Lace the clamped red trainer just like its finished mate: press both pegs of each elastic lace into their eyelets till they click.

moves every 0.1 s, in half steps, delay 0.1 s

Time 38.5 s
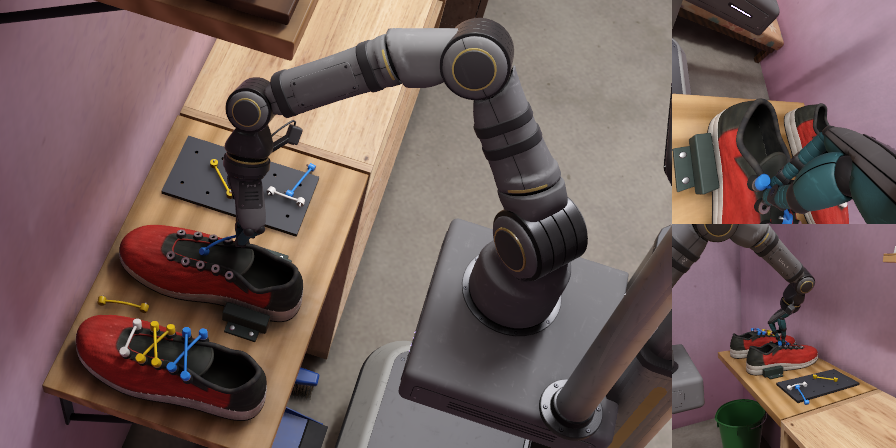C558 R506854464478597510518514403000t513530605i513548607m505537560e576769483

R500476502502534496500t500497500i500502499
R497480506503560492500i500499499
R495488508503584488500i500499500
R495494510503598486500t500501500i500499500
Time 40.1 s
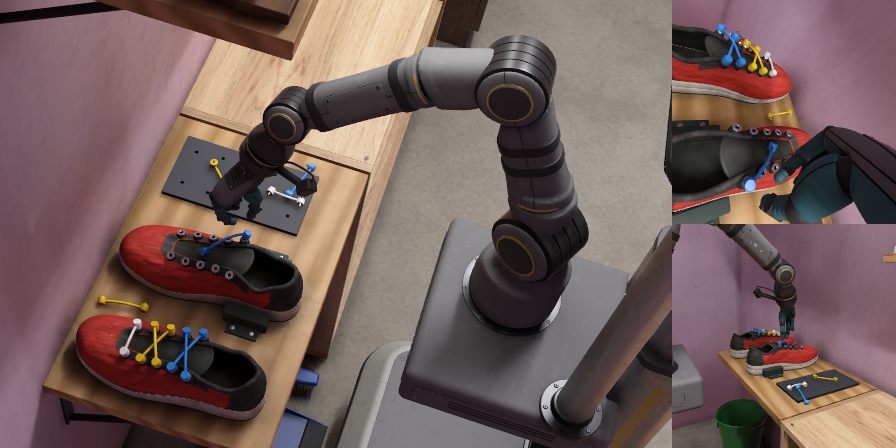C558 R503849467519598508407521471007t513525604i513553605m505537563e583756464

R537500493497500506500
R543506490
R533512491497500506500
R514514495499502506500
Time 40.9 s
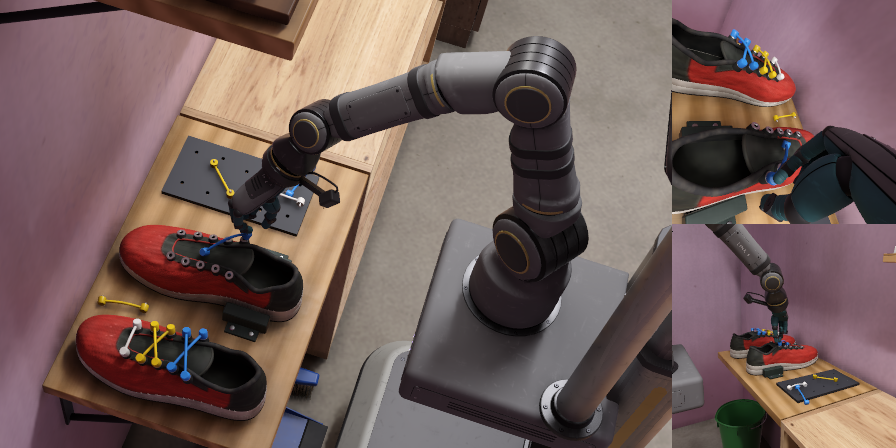C558 R509851465512599506405514471006t513525604i513552605m505537563e588754462

R493506505497500508500i499503501
R498506502498500504500i499505501
Ri499506502
R500498502i499507502
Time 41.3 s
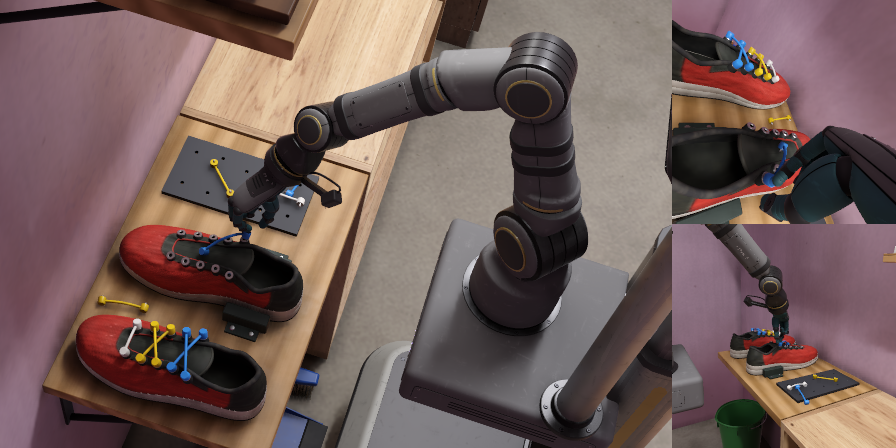C558 R508852466506600504405507470004t513526604i513549604m505537563e589754464

R500494504i499508502
Ri498509502
hold
R500504500
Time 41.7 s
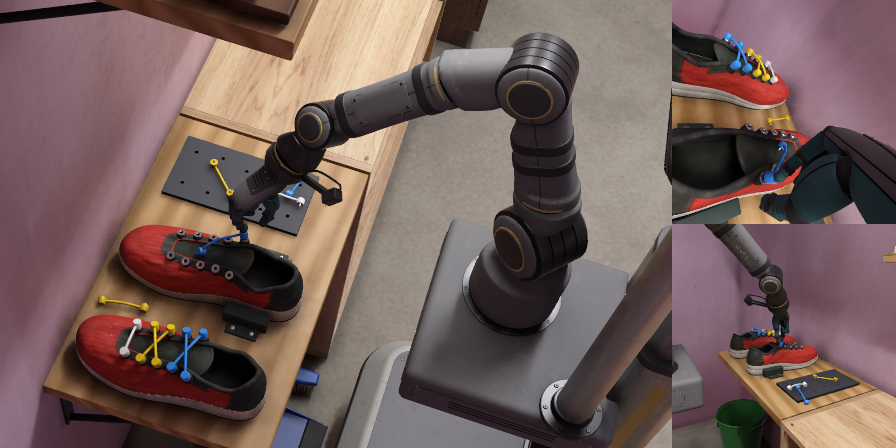C558 R508851466506600504405507471008t513526604i512556606m505537563e589754464

R502510498
R500512496i500499500
R500512496
R501512494i501496499
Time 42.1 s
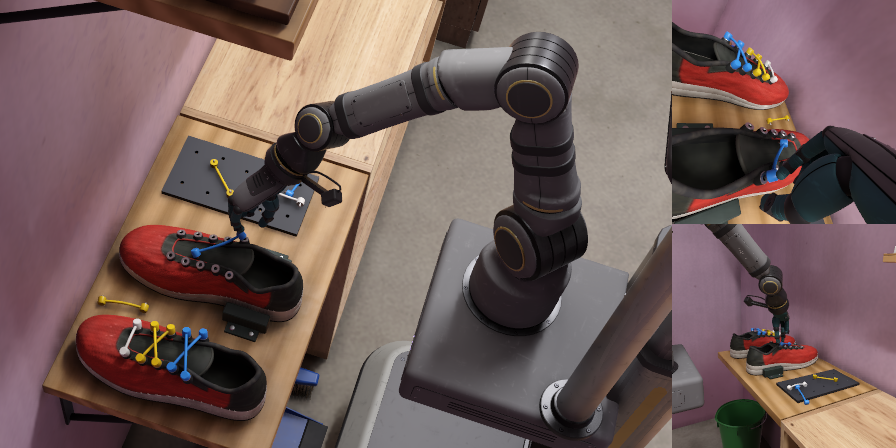C558 R508852466506600504405507471010t513526604i512559606m506537563e589754464

R500512496i501495499
R500512496i501493499
R502512496i501492499
R504514498i501491498
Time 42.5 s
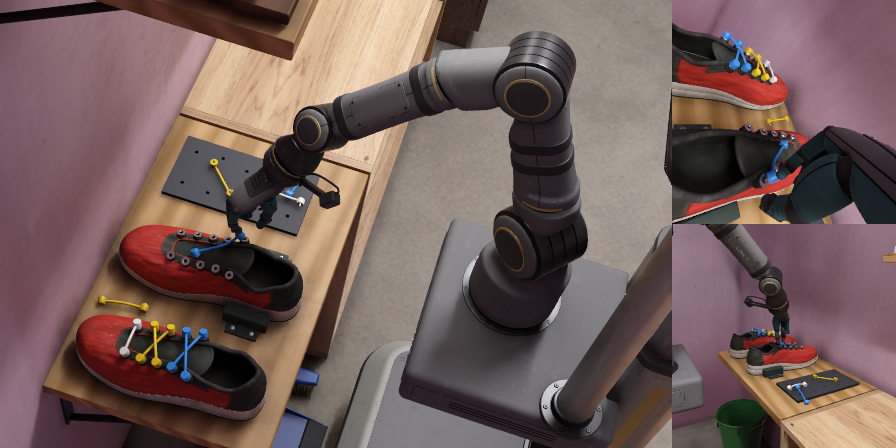C558 R507852466505600504405506471010t513526604i512559606m506537563e589755465

R508512499i502490498
R510514501i502489498
R510514499i502488498
R508516497i502486497
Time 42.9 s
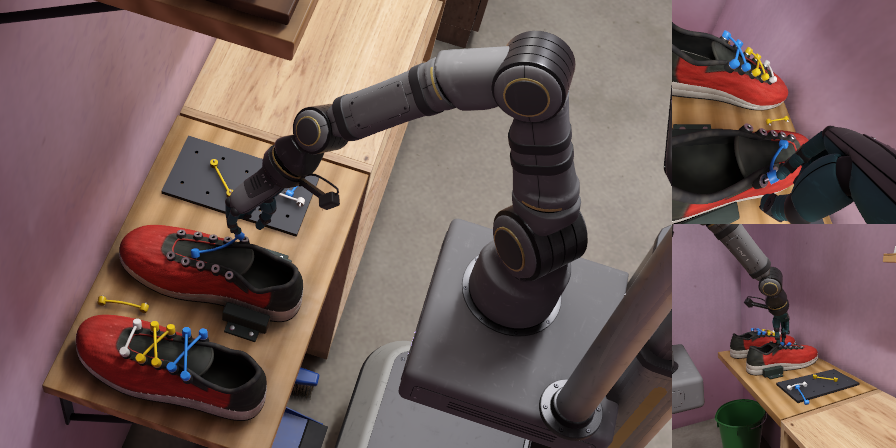C558 R507852466505600504404506471010t513526604i512559606m506537563e589755465

R506518497i502485497
Ri503484496
Ri503484496
Ri503483496
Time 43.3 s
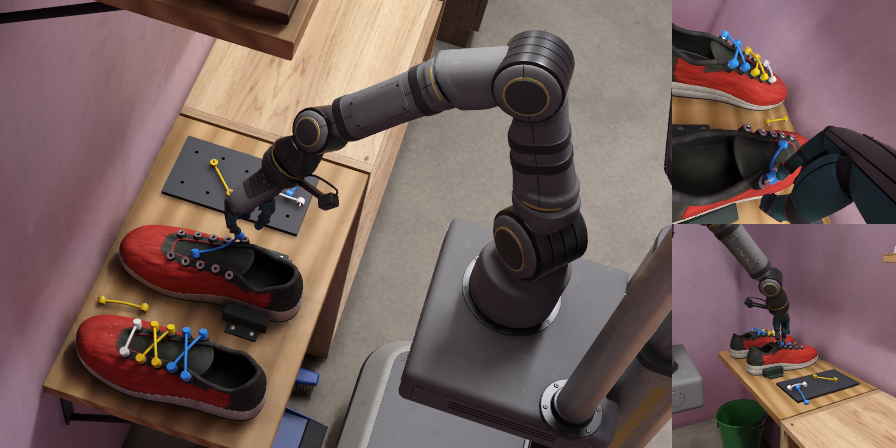C558 R506853466504600504404505471009t513526604i512558606m506537563e588755465

R510516497i503483496
Ri503482495
Ri503481495
hold
R512512497i503480494
R512506499
R512500503i504480494
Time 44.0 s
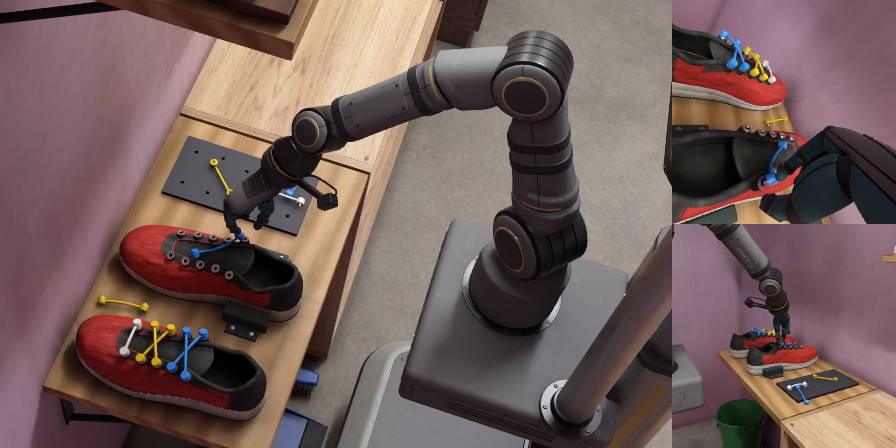C558 R506853466504600504404505471008t513525604i512556606m506537563e588755465

R512494505i504480493
R511492507i503481493
R503488506i499501500
Ri497513505
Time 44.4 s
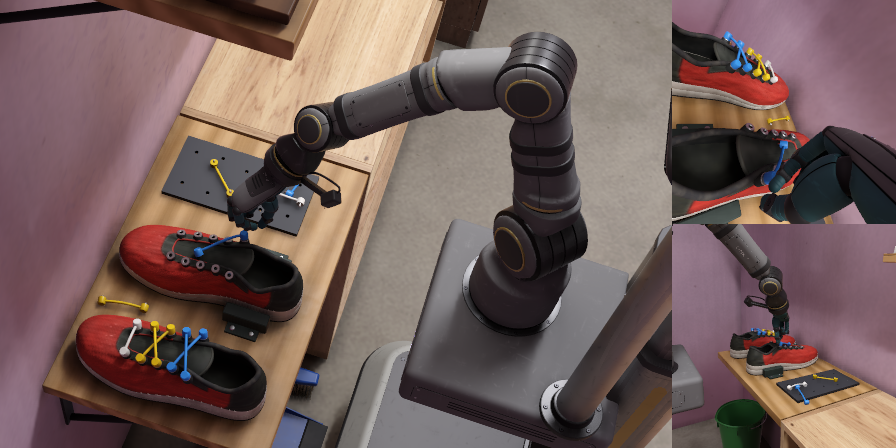C558 R508852466506600504405507471000t513526604i516537600m505537563e589755464

R500500500i497515505
R502506498i498511503
R502510496
R502512496
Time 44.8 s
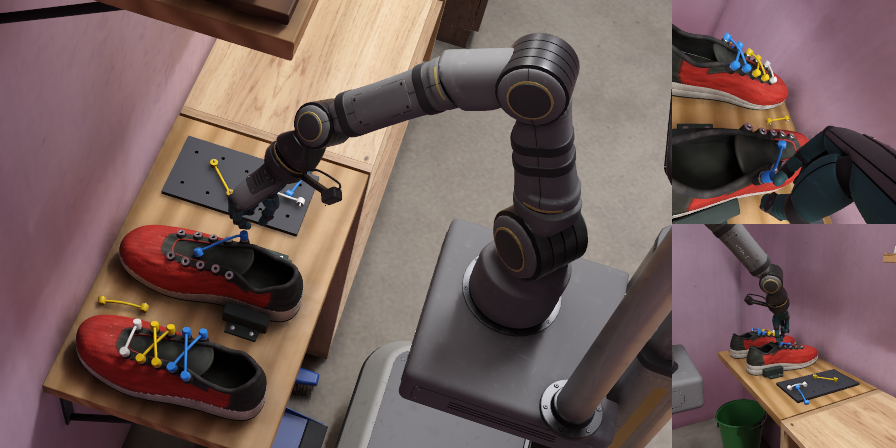C558 R508851466507600504405507471005t513526604i513551605m505537563e589754464

R500512496
R502512498i500502501
hold
R502510498i499506502
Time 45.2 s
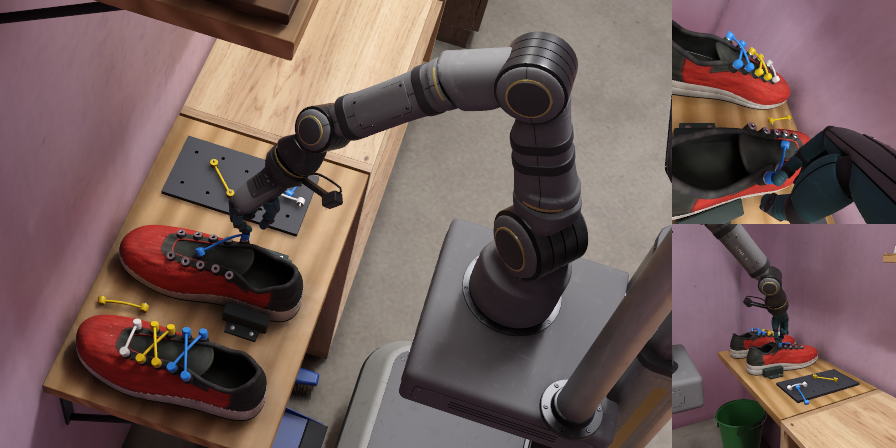C558 R508852466506600504405507471004t513526604i513549604m505537563e589754465

Ri499507502
R500510496i499508502
R500512496i499509503
R498512496i498510503
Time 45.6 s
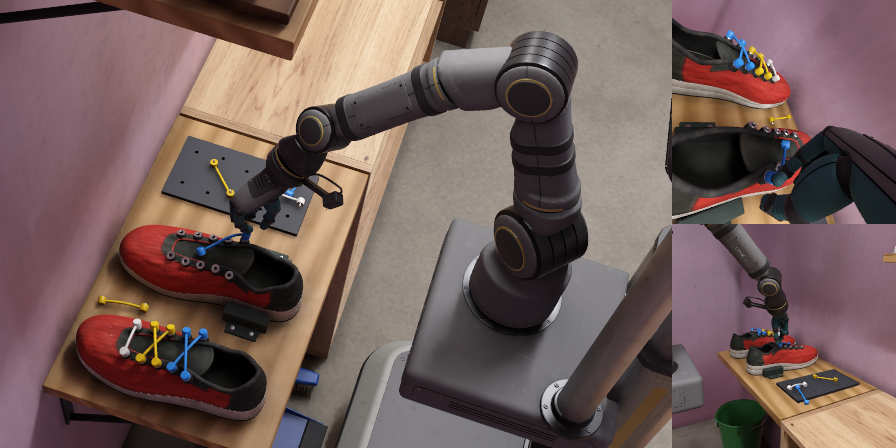C558 R508853466506600504405507471004t513526604i514548604m505537563e589754465

R499514494i498512503
Ri498514503
Ri498515503
Ri498517503
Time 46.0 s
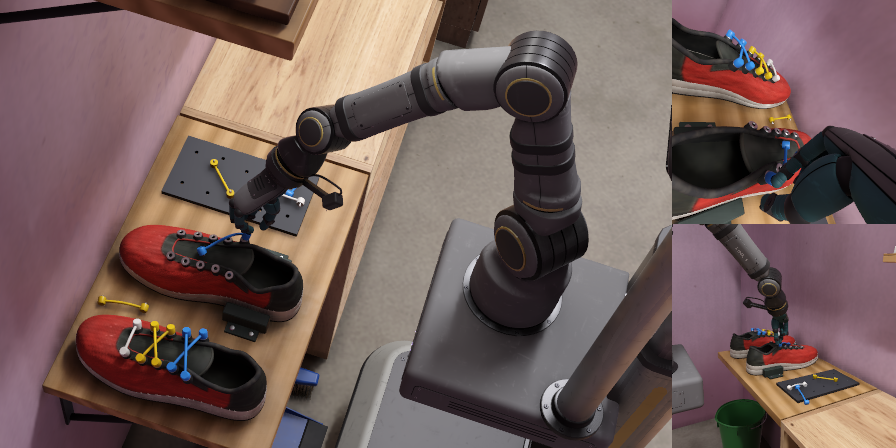C558 R508853466506600504405507471003t513526604i514547604m505537563e589755465

R498512496i498518503
Ri497519503
Ri497520503
Ri497522503
R496504498i497523503
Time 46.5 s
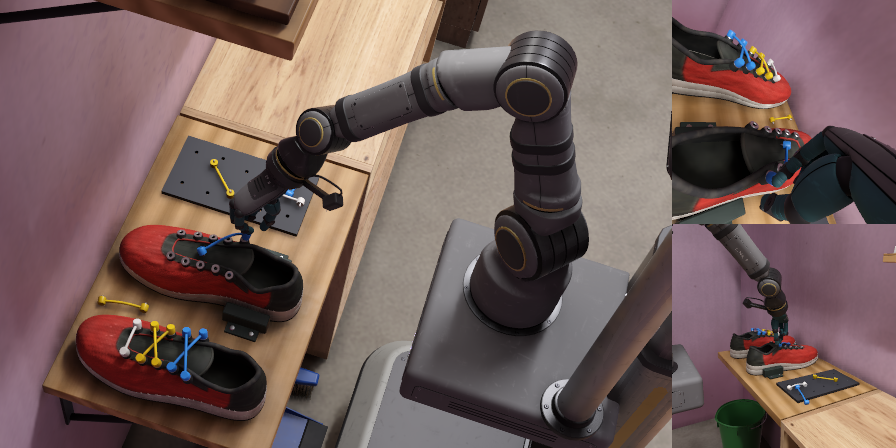C558 R509853466506600504405507471004t513526604i514547604m505537563e589755465

R496498500i497524503
R494492503i497524503
R493488505i497524502
R495488506i500504500
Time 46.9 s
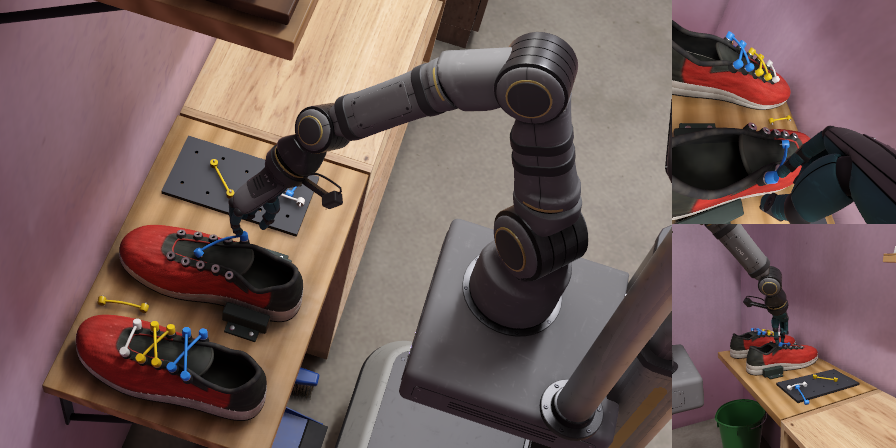C558 R508852466506600504405507470014t513526604i511567607m505537563e589755464

R498488504i501487499
Ri502483499
R498502500i501487499
R498506498
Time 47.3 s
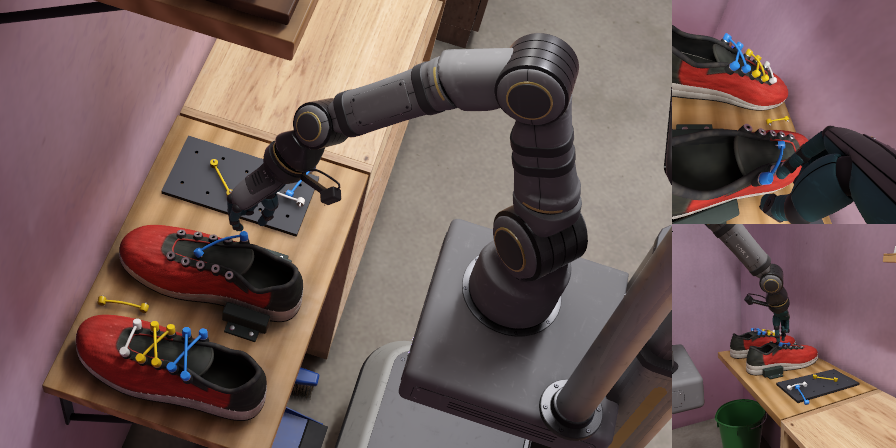C558 R508851466507600504405507470009t513526604i512557606m506537563e589754464

R498510498
R500512496
R500512498
R500510498
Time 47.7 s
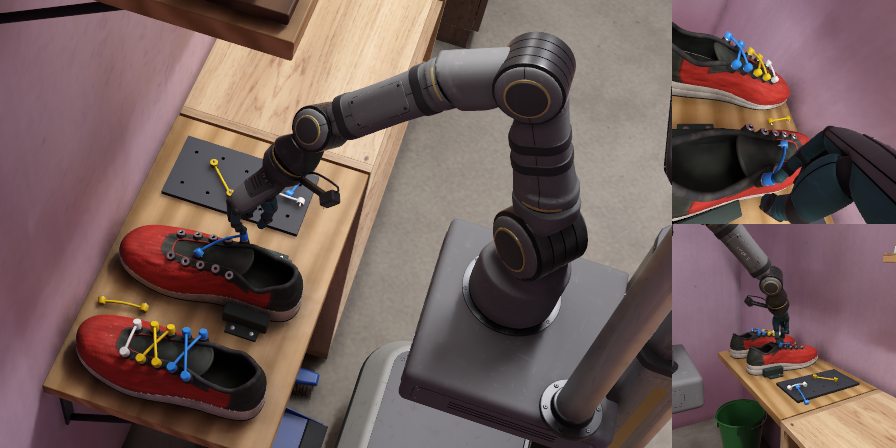C558 R507852466506600504405507471007t513526604i513553606m506537563e589755465

R500510498
hold
R500510496i500501500
R502512496
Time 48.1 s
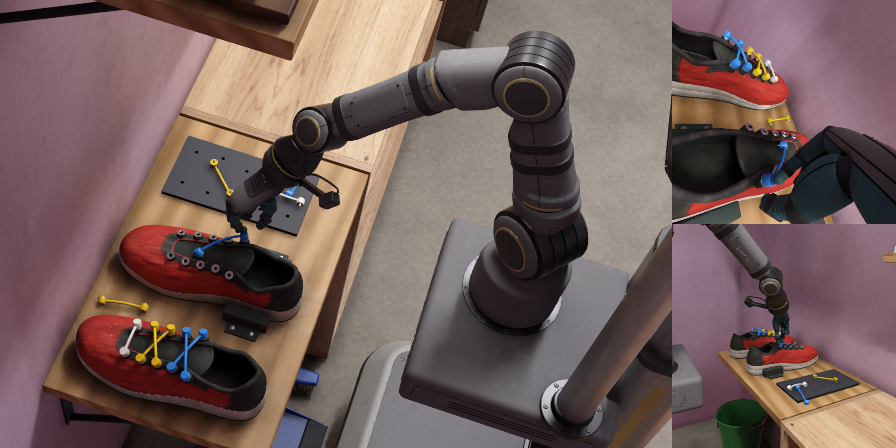C558 R507853466506600504405507471006t513526604i513552605m506537563e588755465

hold
R504514496
R505514494i500504501
hold
